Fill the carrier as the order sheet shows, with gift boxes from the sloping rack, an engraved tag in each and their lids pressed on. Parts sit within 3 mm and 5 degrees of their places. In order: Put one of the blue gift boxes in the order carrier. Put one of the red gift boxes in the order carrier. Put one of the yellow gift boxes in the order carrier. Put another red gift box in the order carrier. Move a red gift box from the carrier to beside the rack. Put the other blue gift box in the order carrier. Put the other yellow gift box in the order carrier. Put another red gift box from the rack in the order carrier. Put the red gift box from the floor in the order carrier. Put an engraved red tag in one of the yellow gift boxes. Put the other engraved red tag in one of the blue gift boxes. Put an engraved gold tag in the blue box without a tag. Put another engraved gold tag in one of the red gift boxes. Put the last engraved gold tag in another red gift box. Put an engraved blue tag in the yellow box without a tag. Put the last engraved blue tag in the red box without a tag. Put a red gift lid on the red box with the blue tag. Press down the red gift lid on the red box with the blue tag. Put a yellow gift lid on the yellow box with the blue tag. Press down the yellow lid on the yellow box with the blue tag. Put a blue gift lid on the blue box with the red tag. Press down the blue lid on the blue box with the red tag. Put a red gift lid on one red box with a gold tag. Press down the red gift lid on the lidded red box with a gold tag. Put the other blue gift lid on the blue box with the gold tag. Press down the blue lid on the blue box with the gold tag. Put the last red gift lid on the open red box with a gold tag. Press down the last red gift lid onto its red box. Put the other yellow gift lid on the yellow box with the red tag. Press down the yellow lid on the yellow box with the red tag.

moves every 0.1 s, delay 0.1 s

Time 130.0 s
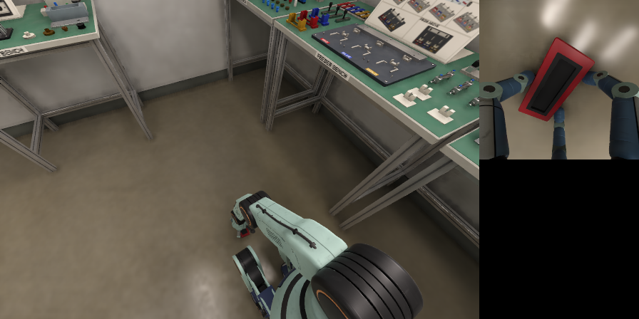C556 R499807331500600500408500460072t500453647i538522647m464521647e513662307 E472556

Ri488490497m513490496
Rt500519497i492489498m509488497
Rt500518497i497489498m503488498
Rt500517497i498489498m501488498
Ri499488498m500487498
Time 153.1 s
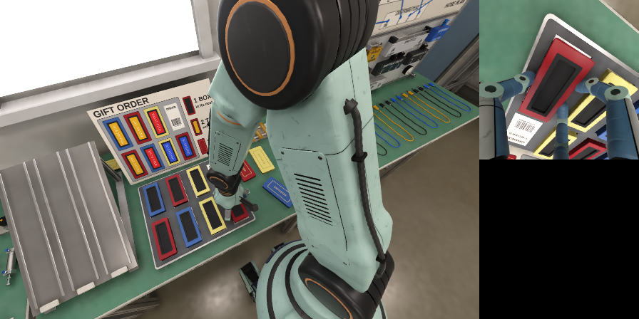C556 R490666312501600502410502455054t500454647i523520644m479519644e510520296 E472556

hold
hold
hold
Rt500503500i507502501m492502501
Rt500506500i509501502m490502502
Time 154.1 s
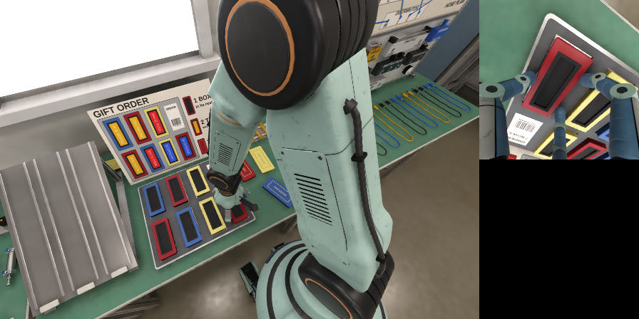C556 R490666313501600503410502455069t500456647i535522646m465522647e510520296 E472556

Rt500504499
Rt500498499i507502500m493503500
Rt500492499i513505500m487506500
Rt500490500i514505500m489505500
Rt500493500i506503500m495502500
Rt500498500i500501500
Ri497500500
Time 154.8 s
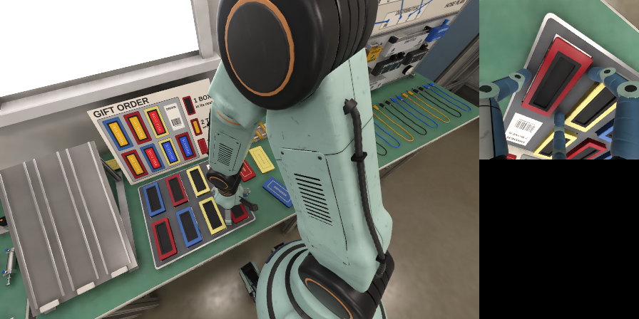C556 R490666313501600503410502455092t500447646i549527647m454527647e510520296 E472556

hold
hold
R500496499
R500491500t500498500i501501500m498501500
R502485504
R506482509t500494500i505503500m495503500
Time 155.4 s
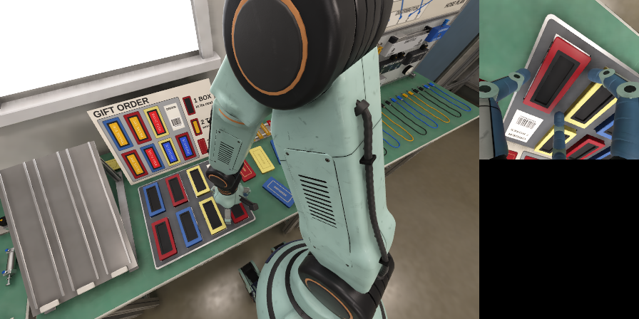C556 R490663313501600503411502455091t500446646i546527647m454527647e511519294 E472556

R513483519t500491500i508504500m492504500
R520487528499500500500t500495500i505502500m495502500
R524488534t500485500i512507500m488507500
R524487535499501500500t500497500i504502500m497502500
R522487532t500487500i512507500m488507500
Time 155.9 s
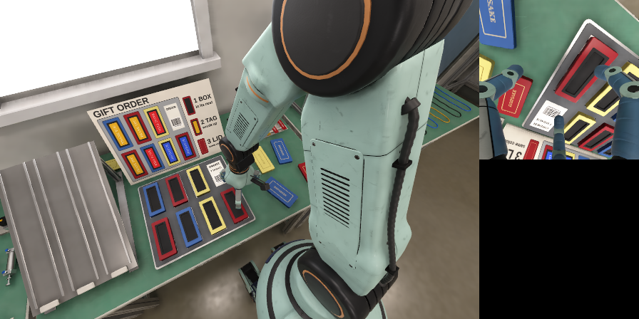C556 R500655326501600501410501456117t500432647i557533647m443533647e521515293 E472556

R518490527500500500500t500497500i503501499m497502499
R511493519500500500500t500486500i512507500m488507500
R506496511500500500500t500492500m492505499
R503498505t500493500
hold
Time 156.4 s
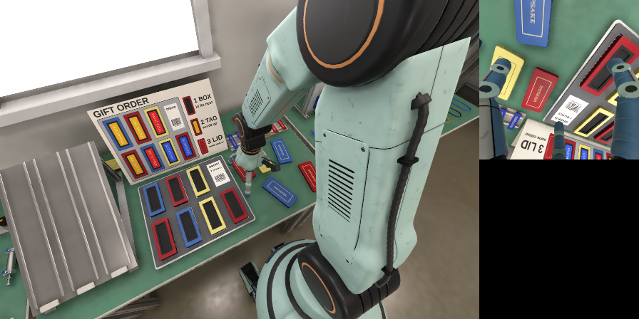C556 R507650337500600500410500456142t500419647i571541647m430541647e526514294 E472556

hold
hold
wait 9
R502500503t500501500i499499500m502499501
R504501508t500505501i494496502m507496503
R508501516t500504499i496498499m505497500
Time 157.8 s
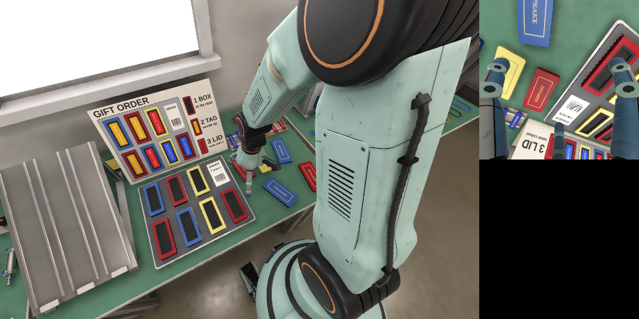C556 R507650337500600500410500456142t500418647i571541647m429541646e526514295 E472556

R512501523t500509499i492496499m508495499
R517501531500501500500t500502500i498499500m502499500
R521501537t500507502i492495502m508495502
R523502540500501500500t500507500i493496500m504497500
R522502541t500509499i493496499m507496499
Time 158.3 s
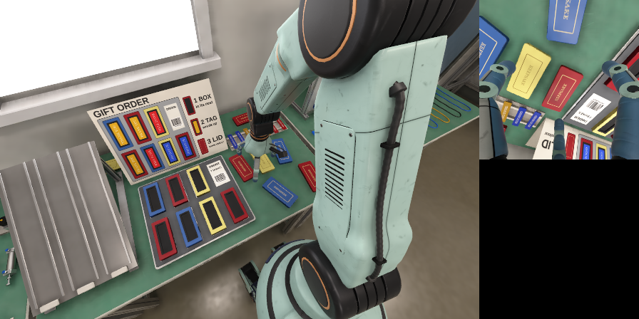C556 R515651351500600500410500457130t500426648i563536648m438536648e528518302 E472556

R521502542500501499500t500507498i495497498m506497498
R521502542501501499500t500507499i493496499m508496499
R522502541501501500500t500506500i491495500m509495500
R521502540t500507500i490494500m510494500
R521502542501501499500t500507500i490494500m510494500
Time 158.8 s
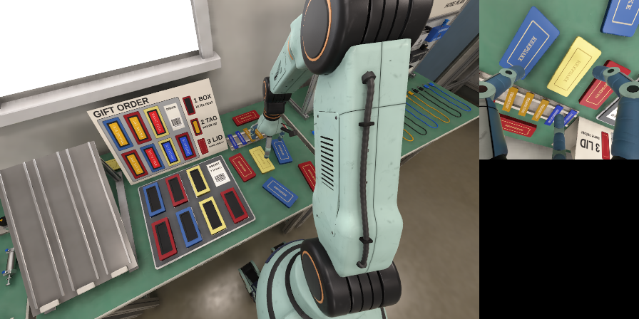C556 R527652374500600499409499458102t500439646i551529647m450529647e533526315 E472556

R521501542501501499500t500508500i490494499m510494498
R520501542501501500500t500507500i490494495m510494494
R520501541501501500500t500507500i490494491m510494490
R519502538t500509498i489494487m510494488
R517504533t500512493i491495490m504498494
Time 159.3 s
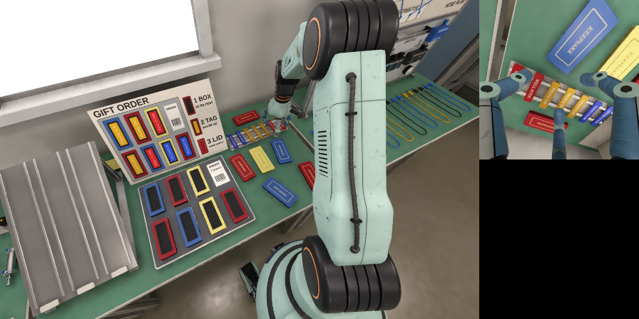C556 R538653397500600500408500460069t500450647i534520642m466519641e538537328 E472556

R513507527500501500500t500512491i496498495m504498496
R510508522t500512488i498499498
R508510518t500508497i497499499m504498497
R506511516t500498501i499500500m501499499
R504510512t500499499
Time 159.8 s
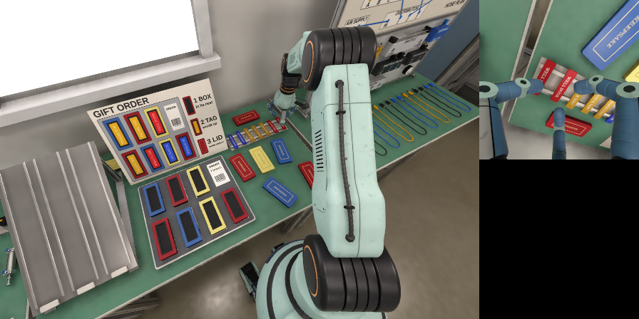C556 R545656411500600499408499461045t500469635i526515632m473516633e542549337 E472556

R502507508t500501496
R500503504t500503497i499499500m501499500
Rt500503500i495497498m506497498
R500500500t500501500i501500500m500500501
Rt500501499m499501500
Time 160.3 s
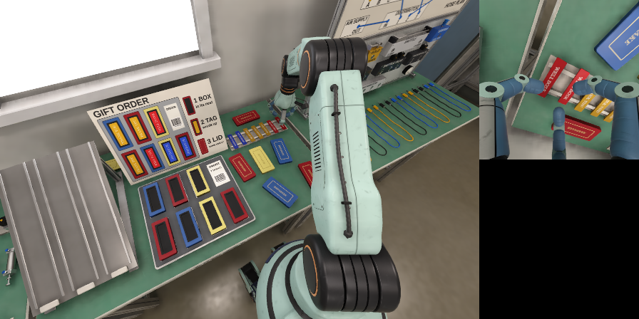C556 R546659415500600500408500461042t500469634i524514632m475514632e542554340 E472556

R500501501
R500504502
R501508504
R501512506501501500500
R501515506
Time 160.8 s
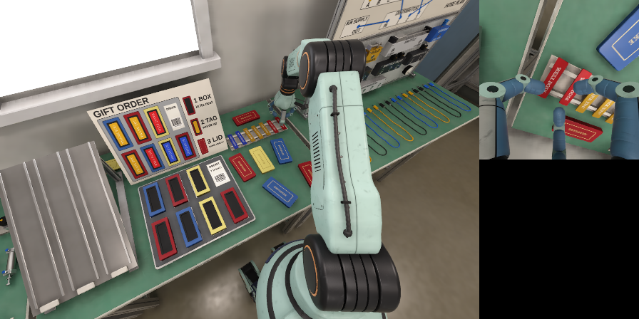C556 R546661416500600500408500461043t500470633i526515633m474515632e543556341 E472556

R500514504
R500510502
R500508501
R500507501
R500504501
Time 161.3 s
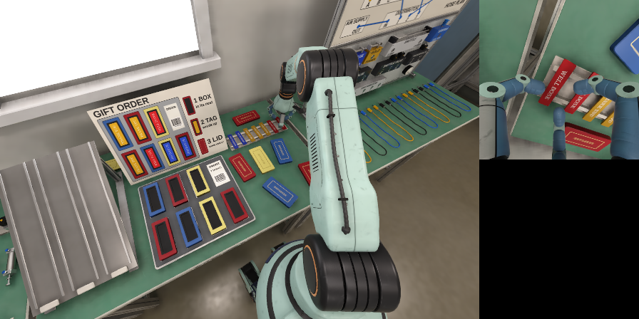C556 R547668418500600500408500462043t500470633i526515633m474515632e543560343 E472556

hold
hold
R501503499
R501506498
R500505498
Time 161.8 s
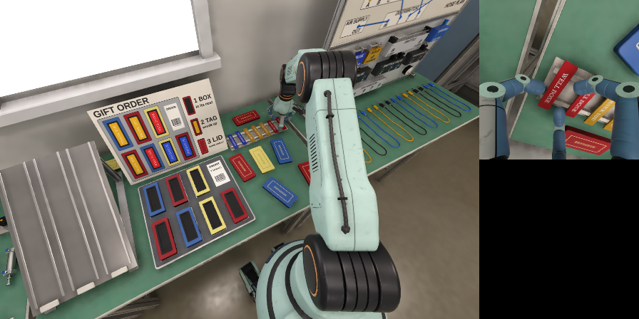C556 R547670418500600501408500462043t500470633i526515633m474515632e543561343 E472556

R500502499
hold
hold
R500501500
R500502500
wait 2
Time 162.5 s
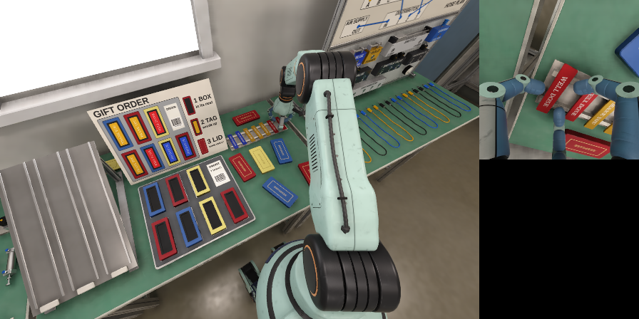C556 R547671418500600501408500462043t500470633i526515633m474515632e543562344 E472556

hold
R500501500
R499502500
R499502500
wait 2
R500502500
R500503501i500501501
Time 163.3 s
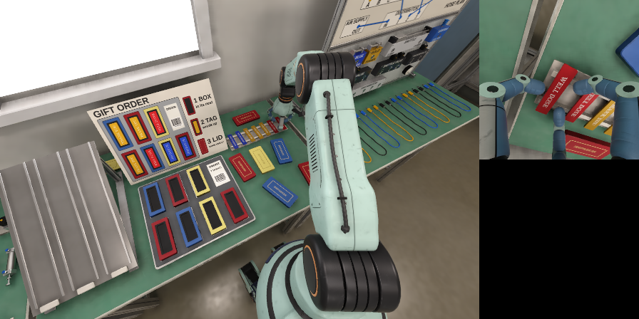C556 R547671418500600500408500462043t500470633i526514632m474515632e543562344 E472556

hold
Rm499500501
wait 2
R500502500
R500501501t500506500i496499501m503498501
hold
Rt500505500i496498501m504498501
Rt500503500i496497500m504497500
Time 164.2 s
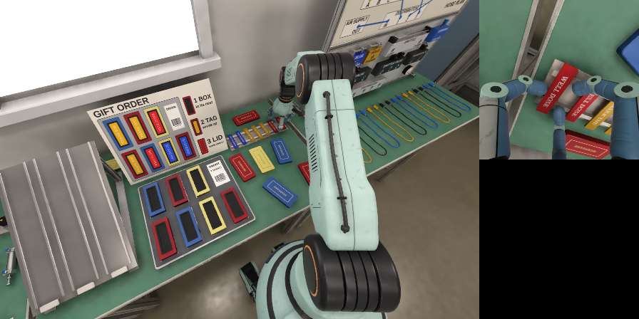C556 R547671418500600500408500462039t500473633i524514632m476514632e543563344 E472556

Rt500503500i496497500m504497500
Ri496497500m504497500
Rt500503500i496498501m504498501
Rt500498500i496498501m500500501
Ri496497500
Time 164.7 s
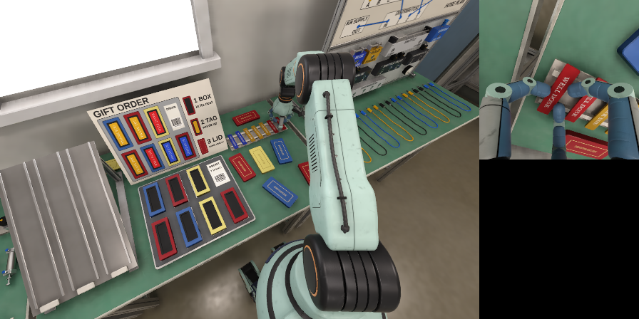C556 R547671418500600501408500462026t500478633i518511633m482511632e543563344 E472556

Ri495497499
Ri495497499
Ri496497500
Ri496497500
Ri496497500
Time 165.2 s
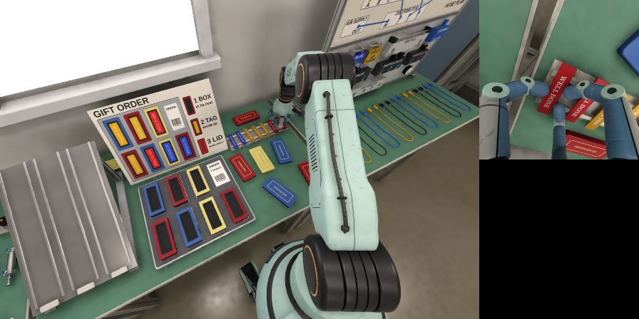C556 R547671418500600501408500462023t500476633i512508633m482511632e543563344 E472556

Ri496497500
Ri496496500
Ri496496499
Ri495496499
R500500500t500505498i498497497m503498498
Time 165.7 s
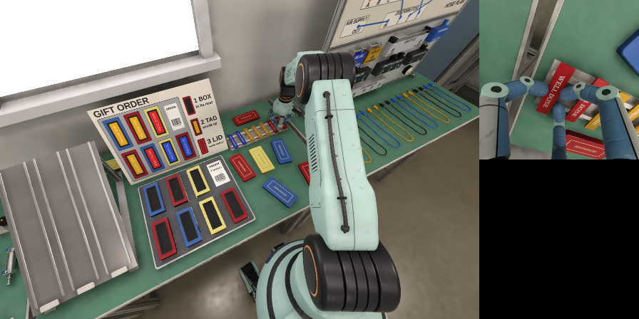C556 R547671418500600501408500462021t500475633i507506633m482511632e543563344 E472556

R500499500t500507497i497496496m505497497
R500497500
R500496500
R500496500t500505498m501500500
hold
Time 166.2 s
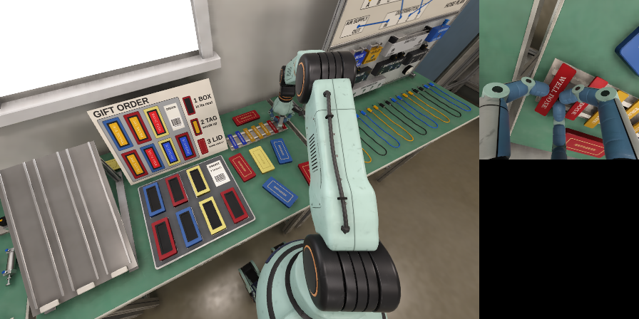C556 R547670418500600501408500462015t500476633i504506631m486508630e543562344 E472556

hold
hold
hold
hold
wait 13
R500497500
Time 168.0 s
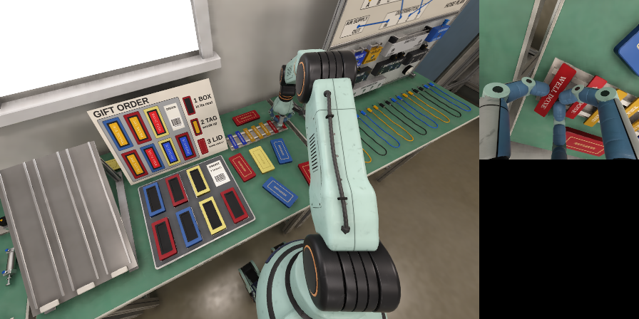C556 R547670418500600501408500462015t500477634i504506631m486508630e543561343 E472556

R500494500
R500489499
R500485498
R498484497
R496486495
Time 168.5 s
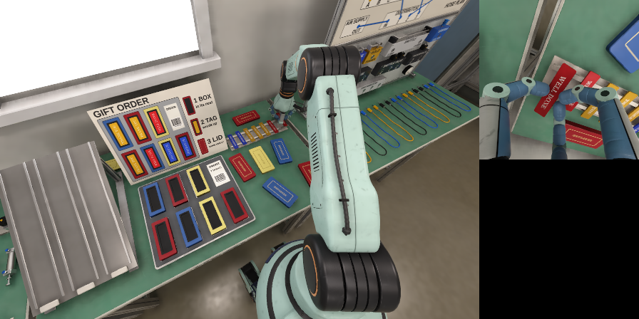C556 R547664417500600501408500462015t500477634i504506631m486508630e543558342 E472556

R491491489499500499500
R485494484
R480497478500499498500
R477498474
R475499472500499498500
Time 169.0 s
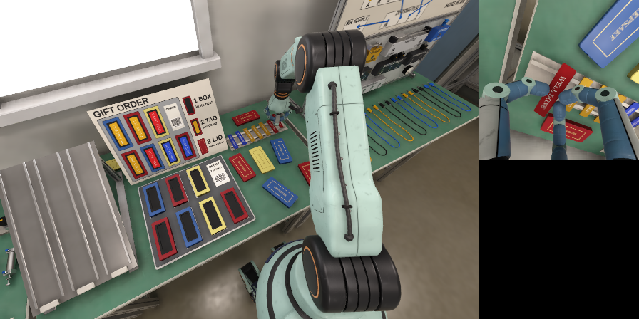C556 R539661409502600501408502461015t500477634i504506631m486508630e539550337 E472556

R474498471500499498500
R474498472500499498500
R474498472500499498500
R474499472500499499500
R475499471499499499500
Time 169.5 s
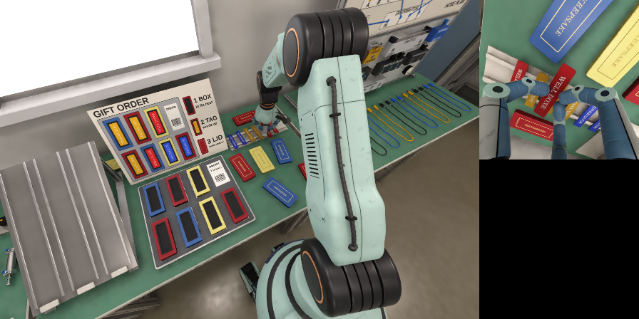C556 R525660393506600502409506459015t500477634i504506631m487508630e530540329 E472556

R475499472499499498500
R474499472500499498500
R474498472500499498500
R474497472500499498500
R474498473
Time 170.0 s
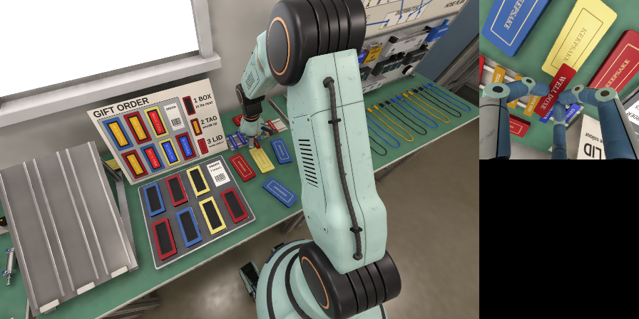C556 R511659378509600502410509457015t500477634i504506631m487508630e523533321 E472556

R473499474500499499500
R472499474500498498500
R471499475
R470500475499499499500
R470500477
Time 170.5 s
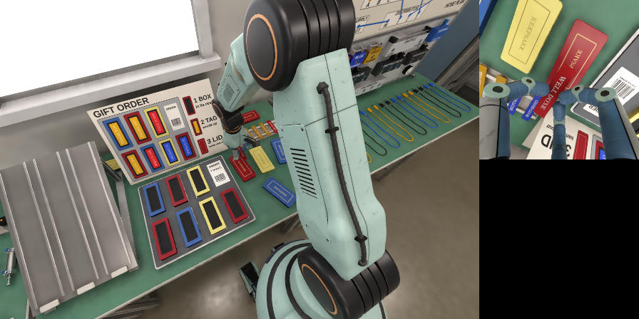C556 R496658363512599503411512456015t500477634i504506631m487508630e515529314 E472556

R470501479
R468502479
R467502479
R466501479
R467501479
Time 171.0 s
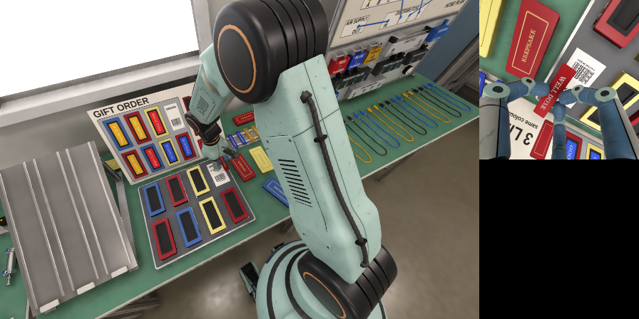C556 R480659353513599503411513455015t500477634i504506631m487508630e507529308 E472556

R468501480
R469501481
R471501482
R475502484
R479504487
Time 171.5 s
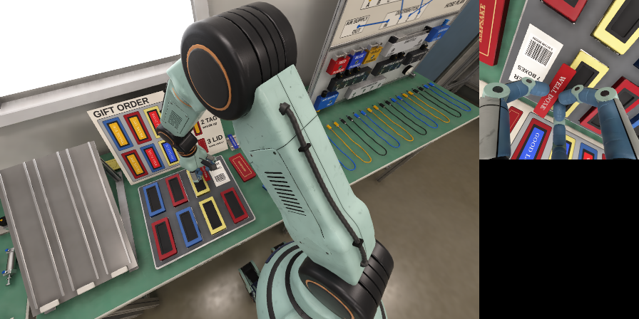C556 R461659341513599503411513455015t500477634i504506631m487508630e498531304 E472556

R486509492
R492512495
R497511498
R499508499
R499504500
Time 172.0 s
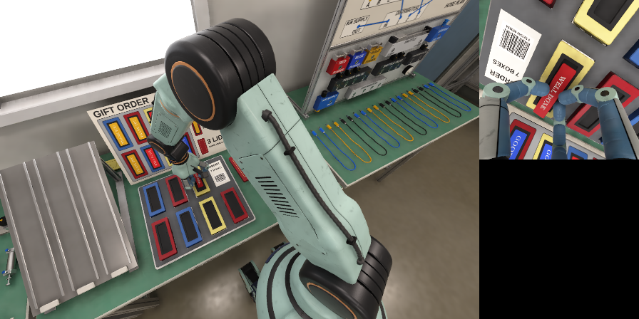C556 R456664338513599502411512455015t500477634i504506631m487508630e493535304 E472556

hold
hold
hold
R500503500
R500505500
R500506500
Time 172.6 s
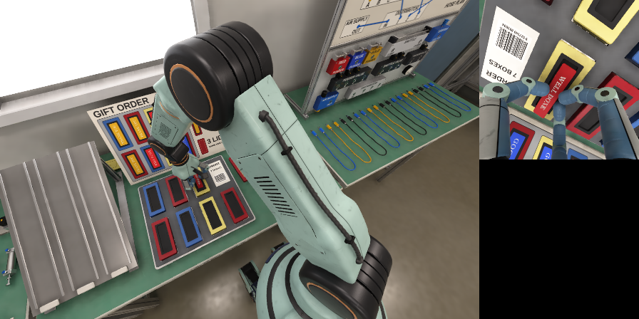C556 R456666338512599502411512455015t500477634i504506631m487508630e492536304 E472556

R499505500
R500503500
R500501500
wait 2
R500500499
R499500499i500497499
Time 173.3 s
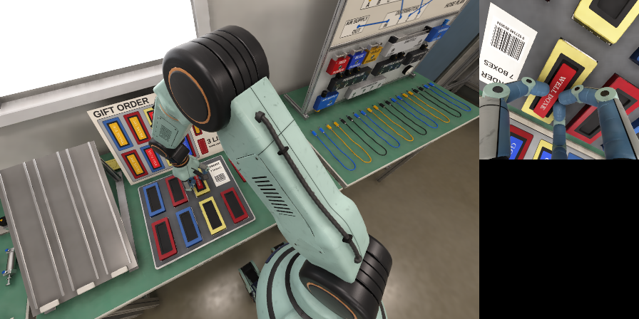C556 R455668338512599502411512455015t500477634i504506630m487508630e491537305 E472556

Rt500502499i505500501m497501501
Rt500497498i515505502m492504502
Rt500493500i520509502m488506502
Ri519508501
Ri511505501
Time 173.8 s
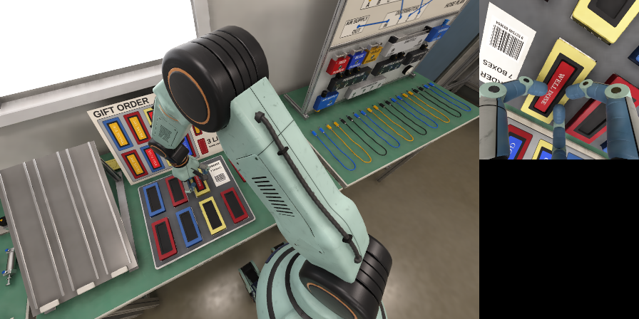C556 R455668337512599502411512455034t500472633i518512632m478512632e491537305 E472556

Rt500499500i505502500m496502501
Rt500500499m497502501
hold
Rm498502501
hold
R500500500
R500497500m498502502
R500492501
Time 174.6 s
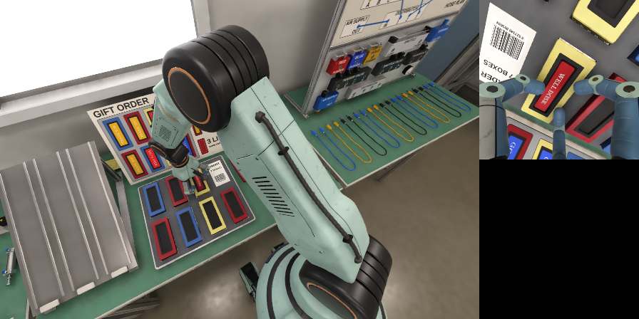C556 R455667337512599502411512455044t500470633i526515632m474515632e491537305 E472556

R501487502m500500501
R503484503m501499499
R510487508
R519491514500501501500m501499499
R528495521
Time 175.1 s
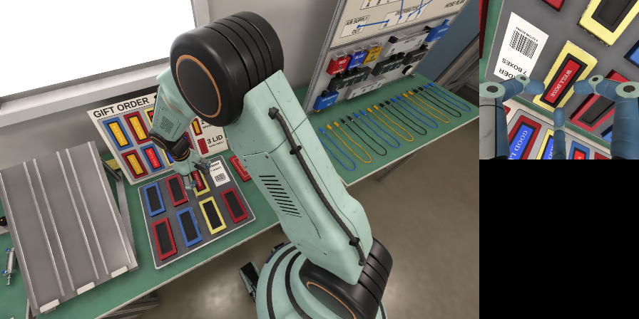C556 R458661340512599502411512455044t500470633i526515632m473516633e495533304 E472556

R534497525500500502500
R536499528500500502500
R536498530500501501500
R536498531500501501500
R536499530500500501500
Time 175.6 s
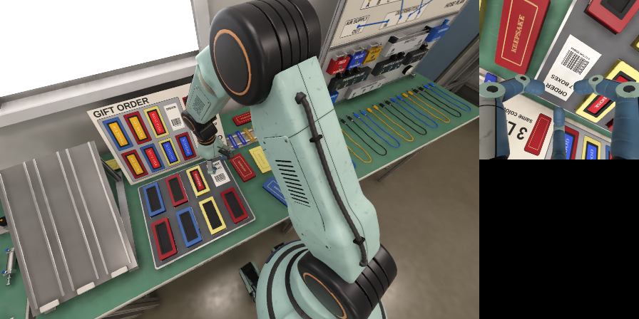C556 R477659355509600502410508457044t500470633i526515632m474515633e505530309 E472556

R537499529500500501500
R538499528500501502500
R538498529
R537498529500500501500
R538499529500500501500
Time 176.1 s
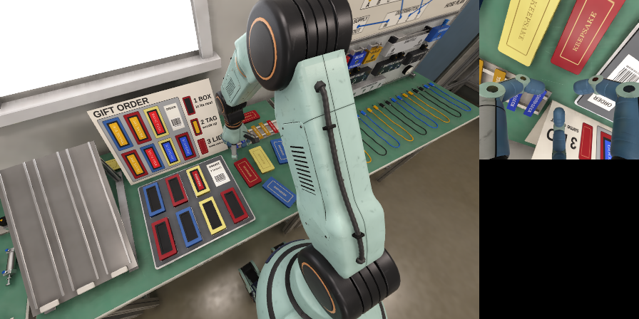C556 R497658371505600501410505457044t500470633i526515632m474515633e516531316 E472556

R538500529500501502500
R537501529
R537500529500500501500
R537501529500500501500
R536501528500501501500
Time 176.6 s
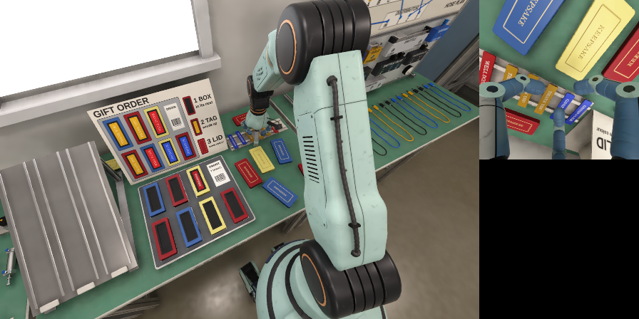C556 R518658387502600500409502458044t500470633i526515632m474515633e527535324 E472556

R534503532500501501500
R529505535501500501500
R521508535
R515509534
R510510528
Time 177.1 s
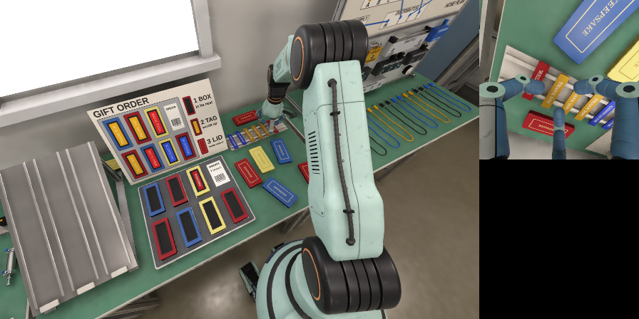C556 R533661405500600500409500458044t500470633i526515632m474515633e535545334 E472556

R507510518
R505511510
R502512505
R501511502
R500509500
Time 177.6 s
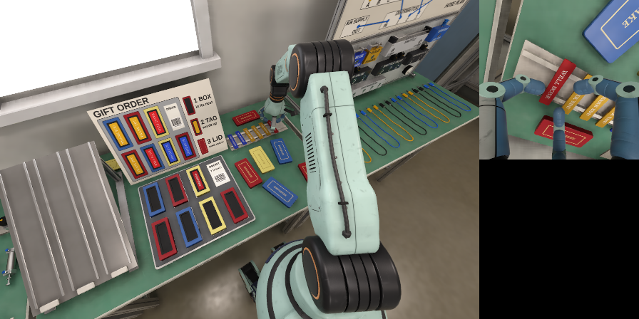C556 R536667412500600500409500458044t500470633i526515632m474515633e537555340 E472556

R500505500
hold
hold
R499502499
R499504499
R499505499
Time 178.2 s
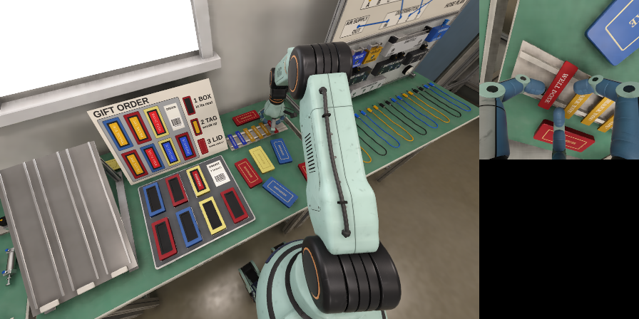C556 R536669412500600500409500458044t500470633i526515632m474515633e537556341 E472556

R499504499
R500504499
R500503500
R500502500
hold
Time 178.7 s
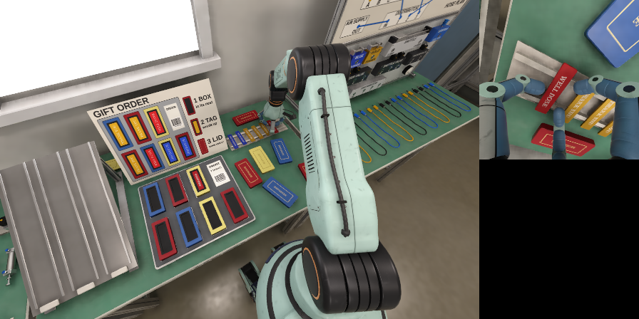C556 R536671412500600500409500458044t500470633i526515632m474515632e537557341 E472556

Rt500507500i495498500m505497500
Rt500512500i490495500m510494500
hold
Rt500500499i499499499m502499499
Rt500500498i498498498m502499498
Ri499498498
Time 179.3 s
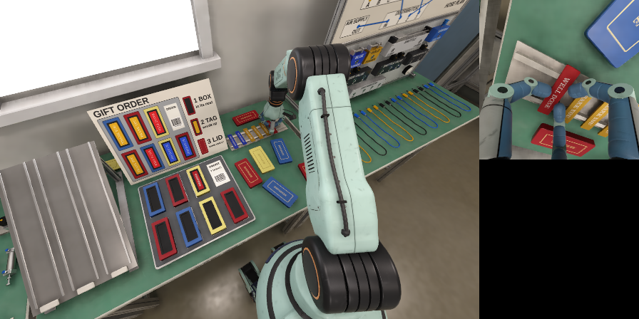C556 R536671412500600500409500458026t500479633i518512632m482511632e537557341 E472556

Rt500503499i498498499m502498499
Ri498498499m502498499
hold
Rt500503499m502498499
hold
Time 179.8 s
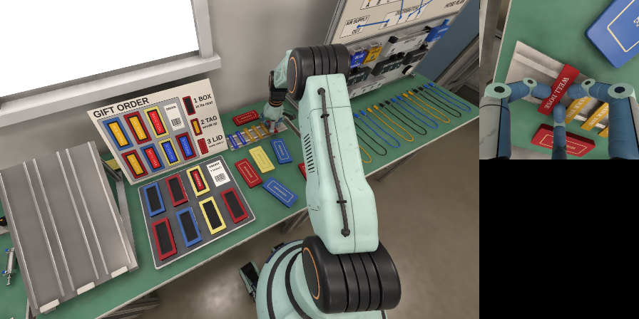C556 R536672412500600500409500458025t500479631i517511631m483511631e537558341 E472556

Ri499498500
hold
R500500500
hold
R500499500
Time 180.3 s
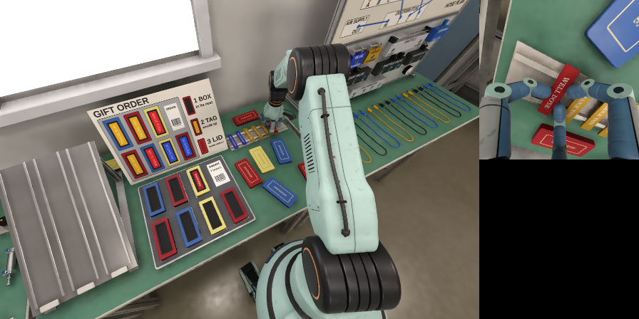C556 R536671412500600500409500458024t500479631i517511631m483511631e537557341 E472556

R500496500
R500494500t500504499i498498499m502498499
hold
hold
R500499500
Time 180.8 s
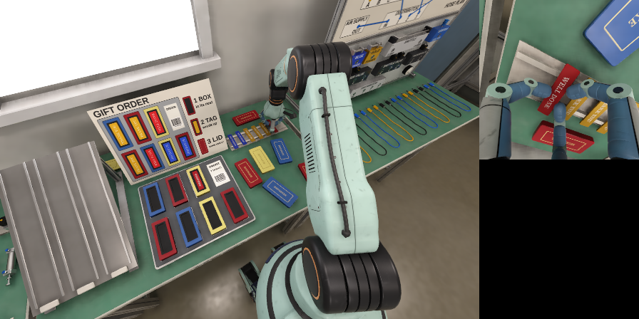C556 R536670412500600500409500458023t500480632i516510631m484511631e537556341 E472556

hold
hold
hold
R501497500
R501493500
R501488499
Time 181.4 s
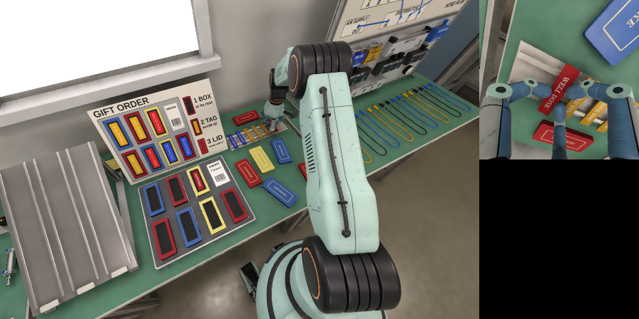C556 R536669412500600500409500458023t500480633i516510631m484510631e537556341 E472556

R500484498
R497484495
R494485491
R488490483
R482495477500500499500
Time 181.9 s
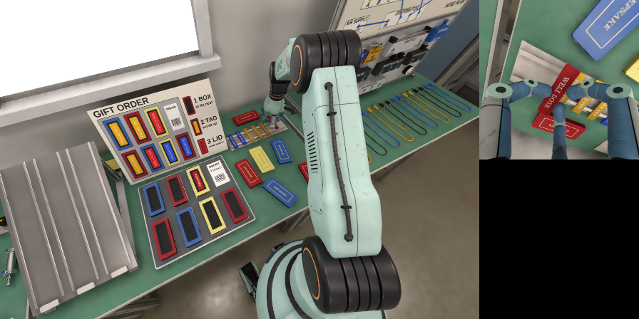C556 R534661409500600501409500458023t500480633i516510631m484510631e537550337 E472556

R478498471
R475498467500499499500
R474499465500499498500
R474500466
R474500466500499499500
